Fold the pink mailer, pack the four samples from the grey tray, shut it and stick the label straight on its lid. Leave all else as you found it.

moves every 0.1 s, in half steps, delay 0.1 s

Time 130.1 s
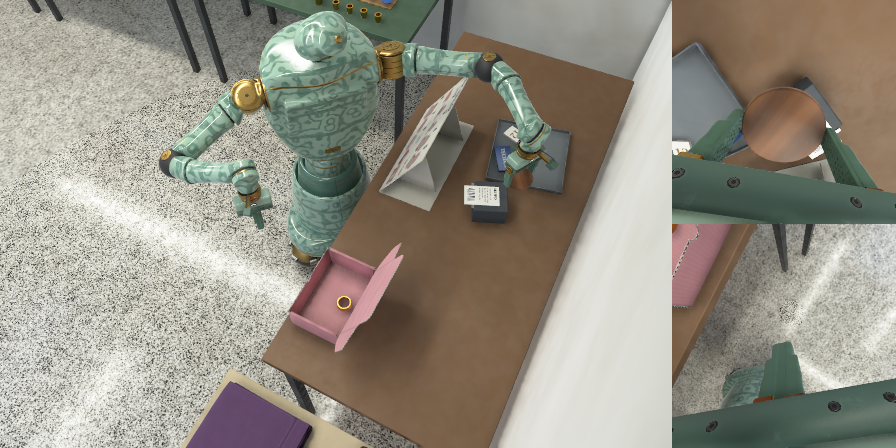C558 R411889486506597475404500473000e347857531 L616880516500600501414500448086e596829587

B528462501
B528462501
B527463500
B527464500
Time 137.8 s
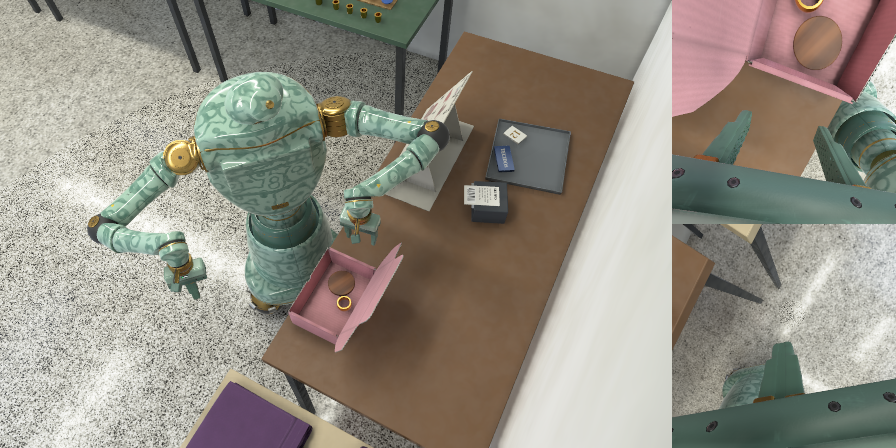C558 R368889430507597475404500473000e302857473 L497887477501600500406501535070e549827526

L574474577503484500500
L579474568501484498500
L583476551501484498500
L586480512503484500500
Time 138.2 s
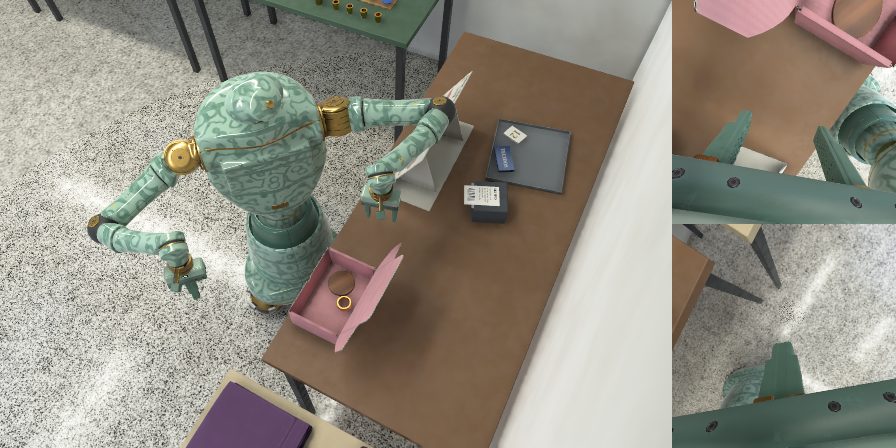C558 R368889430507597475404500473000e302857473 L511882490501600500403501525070e554829545

L585488467503484500500
L579496433501484498500
L572500417501484498500
L567500413501484498500
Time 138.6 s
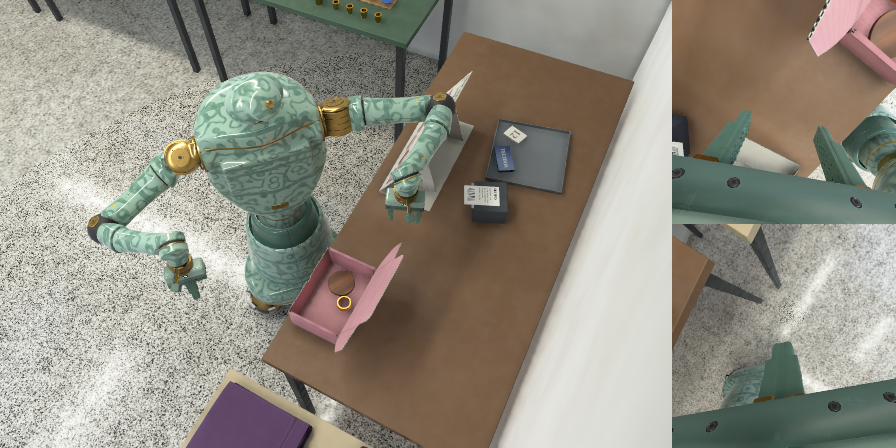C558 R368889430506597475404499473000e302857473 L528880482500600501401500514070e555831550

L562502416498484499500
L550502430497484497500
L538500448498484499500
L520498473498490499500
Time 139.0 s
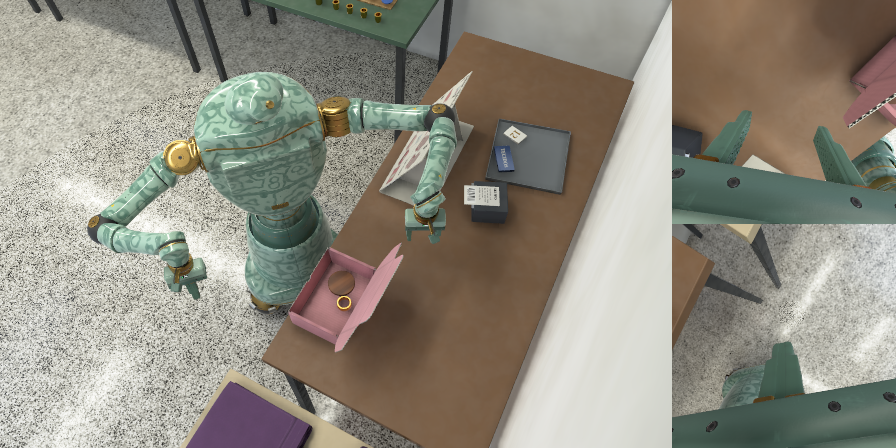C558 R368889430506597475404499473000e302857473 L540880466500600501400500502070e553829538

hold
hold
hold
hold
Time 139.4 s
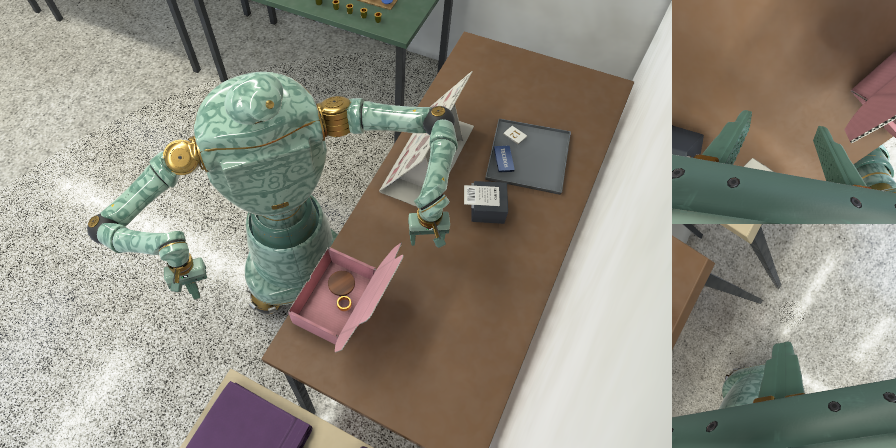C558 R368889430506597475404499473000e302857473 L541880464500600501400500499070e552829535

B499502500
B496505500
B492510500
B489514500
B487518500
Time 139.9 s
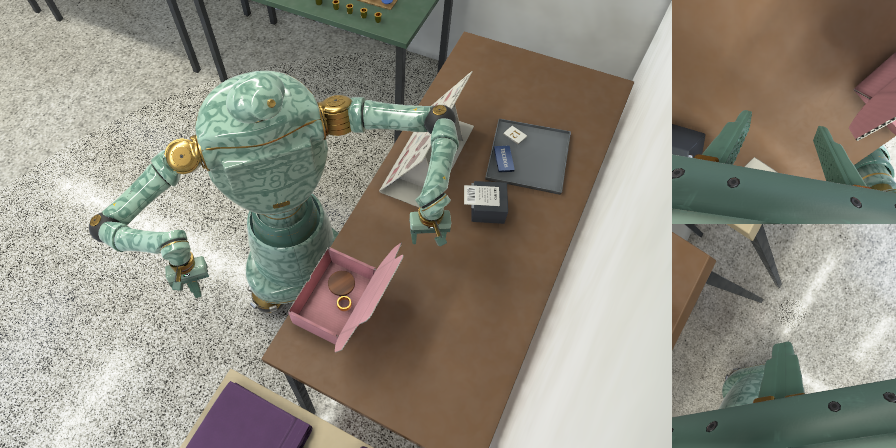C558 R370889432507597475404500473000e304857475 L543880465501600501400501499070e554829537

B484522500
L502500501 B481525501
B478529501
B476532500
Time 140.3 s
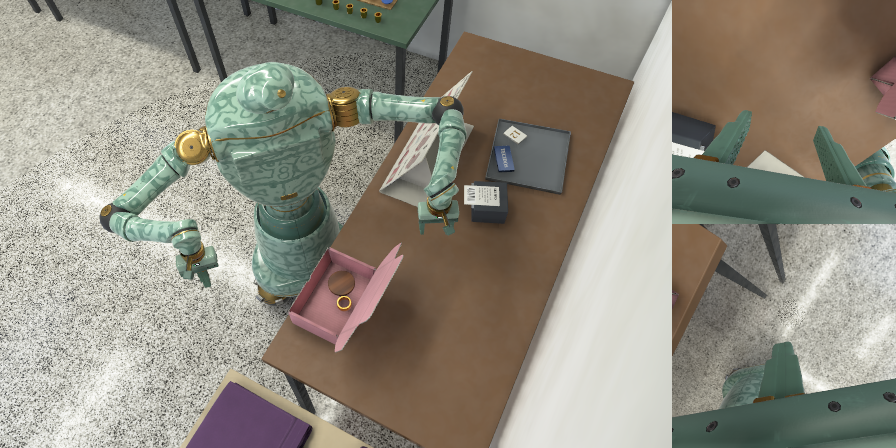C558 R377889441507597475404500473000e311857484 L550880474500600501400500499070e561829546

B474535500
B472538501
B470540501
B469542500
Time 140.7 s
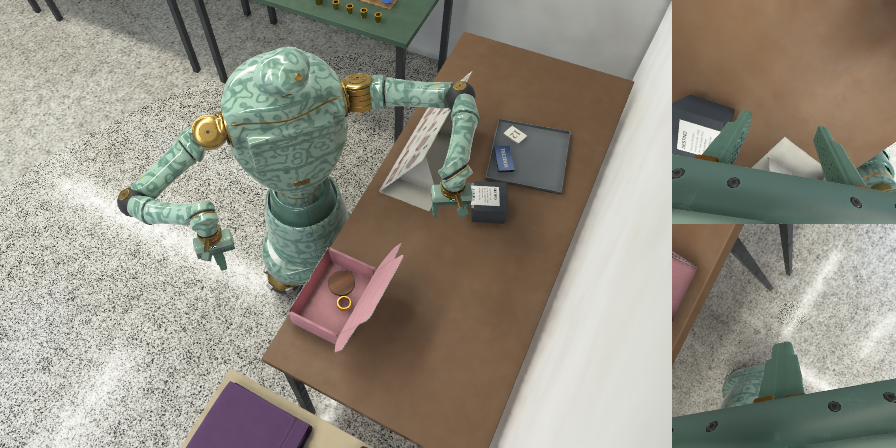C558 R388889455507597475404500472000e322857498 L561880489501600501400501499070e572829561

B468543500
B467544500
B465546501
B465546501
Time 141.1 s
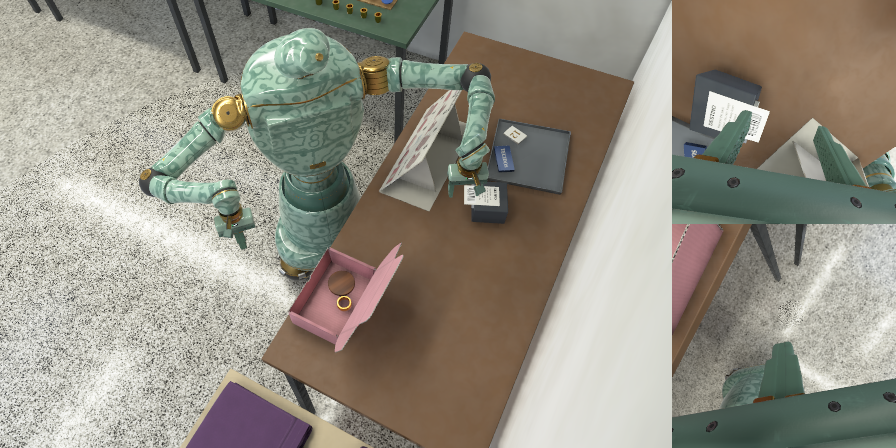C558 R402889473507597475404499472000e336857516 L575880507500600501400500499070e586829579

B466545501
B466545500
B467545500
B468544500
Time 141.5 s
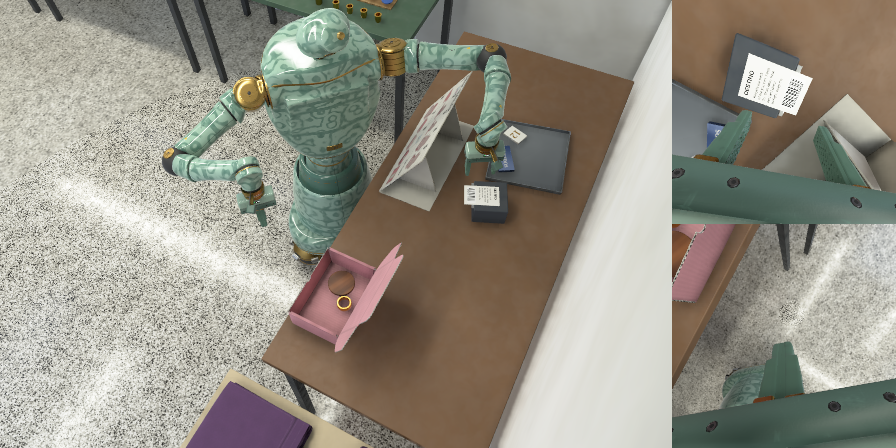C558 R417889492507597475404499472000e351857535 L590880527500600501400500499070e601829598

B469542501
B470540501
B472537501
B474535500
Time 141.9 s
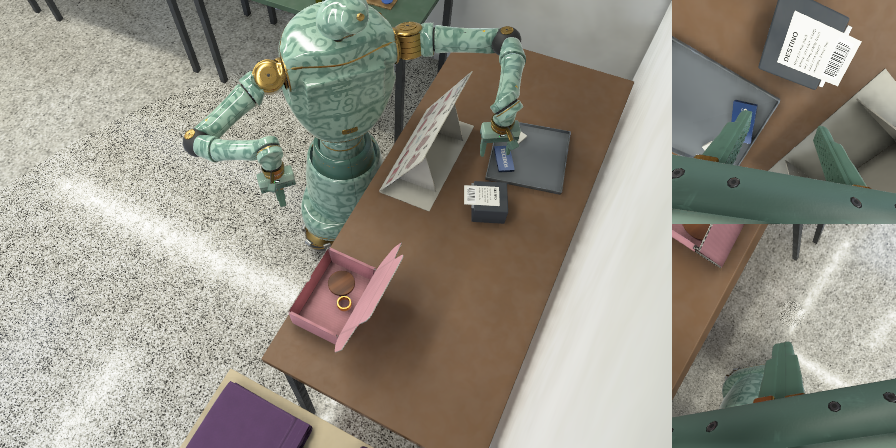C558 R431889510507597475404499472000e364857553 L604880545500600501400500499070e614829616

B476532500
B478529500
B480526500
B483522500
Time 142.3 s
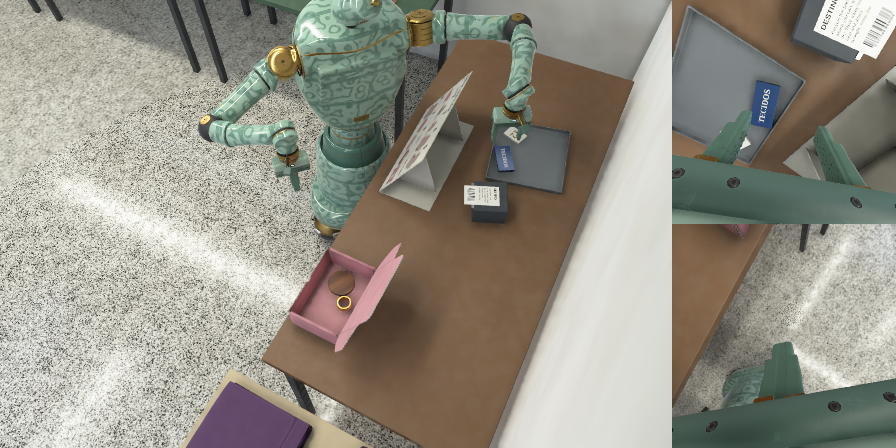C558 R442889525507597475404499472000e377857569 L616880560500600501400500499070e627829633

B487518501
B490514501
B492510500
B495505500
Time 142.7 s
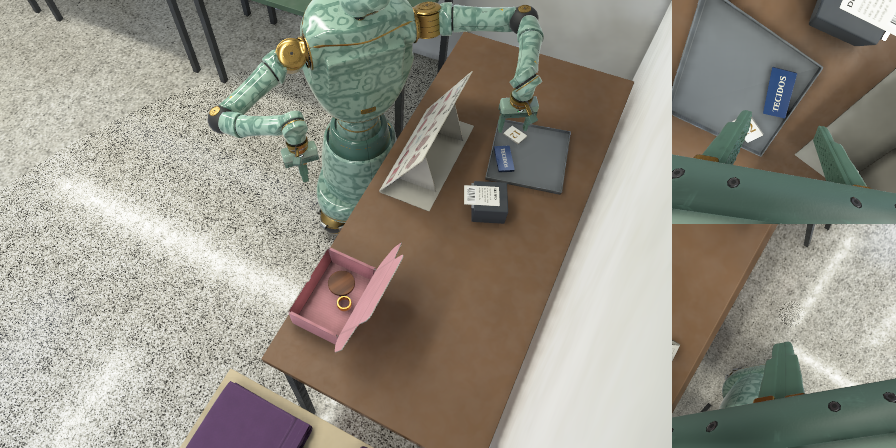C558 R448889532507597475404499472000e381857574 L621880567500600501400500499070e631829638

hold
hold
hold
hold
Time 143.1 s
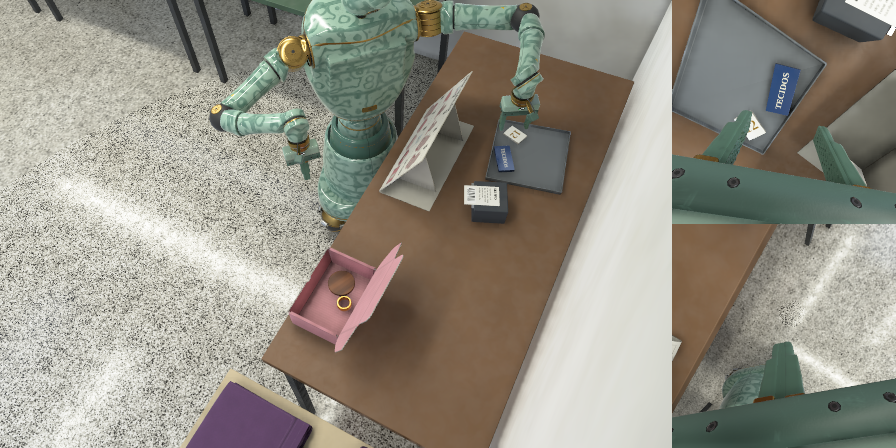C558 R448889533507597475404499472000e382857576 L622880569500600501400500499070e632829640

hold
hold
L498544499
L500588497
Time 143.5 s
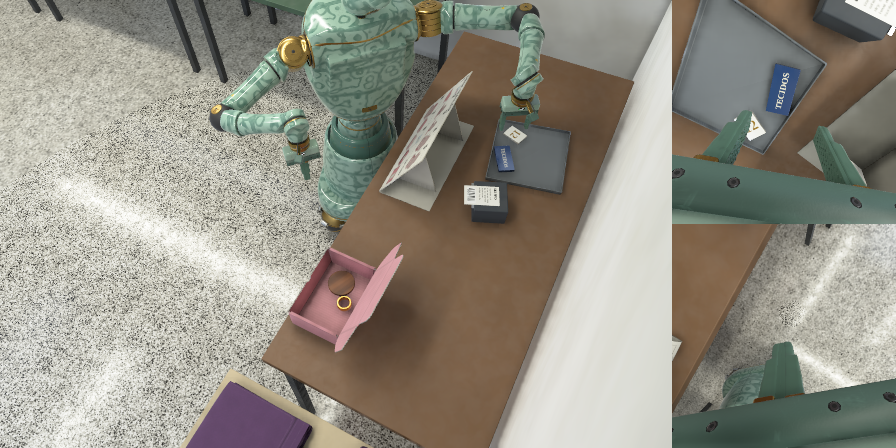C558 R448889533507597475404499472000e382857576 L622880569500600501400500499070e632829640

L503608497
L501604496
L498584499
L500562500
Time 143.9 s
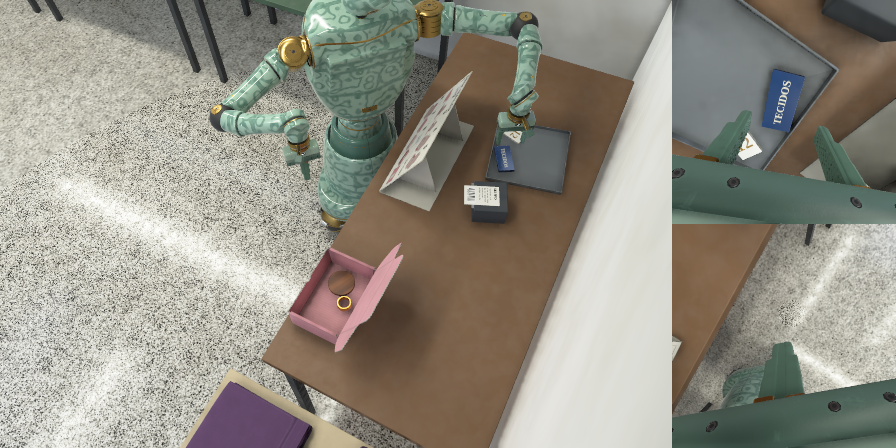C558 R448889533507597475404499472000e382857576 L622903568500600501400500499070e632838638

L500532500
hold
hold
hold
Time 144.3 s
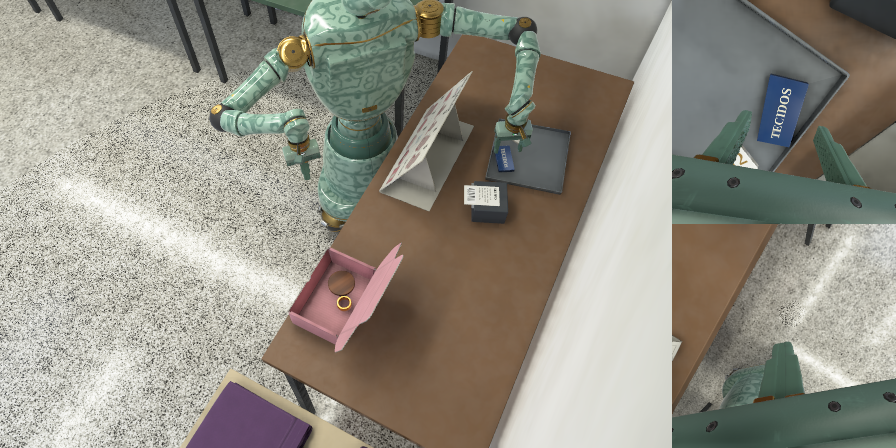C558 R448889533507597475404499472000e382857576 L622909567500600501400500499070e632840637

L502538501500502500504
L502574501
L502578501500502500497
L502556501
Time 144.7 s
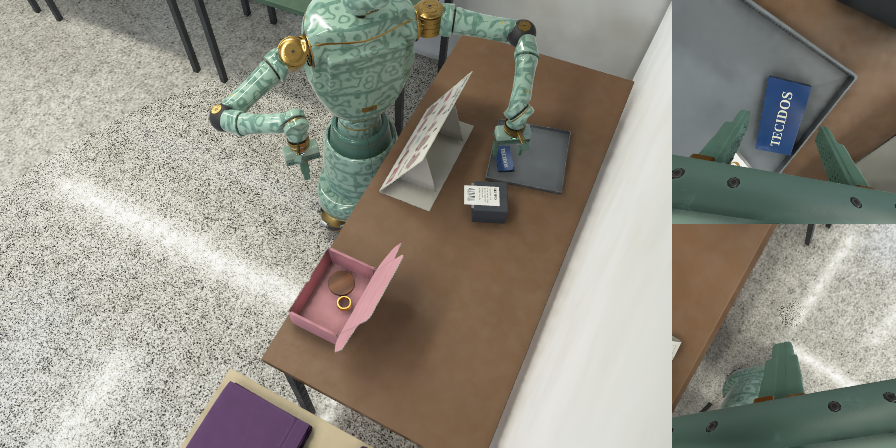C558 R448889533507597475404499472000e382857576 L622916568500600501400500499074e631843636

L500538503
L499524502497500500507
L499510502
L499502502500500500500
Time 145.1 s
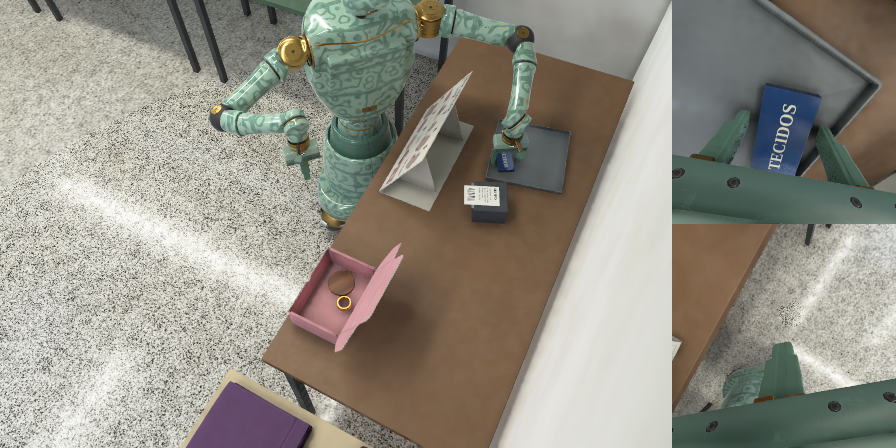C558 R448889533507597475404499472000e382857576 L622926568500600501400500500074e631847635

hold
hold
hold
L500498500500500500460
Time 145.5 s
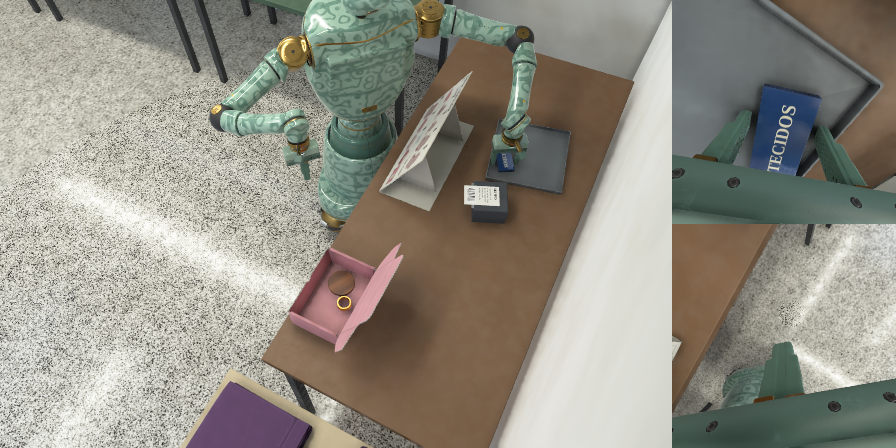C558 R448889533507597475404499472000e382857576 L622926568500600501400500500071e631847635

L500498500500500500460
L500500500500500500460
L500500503500500500490
L500492503500500500490e502490501
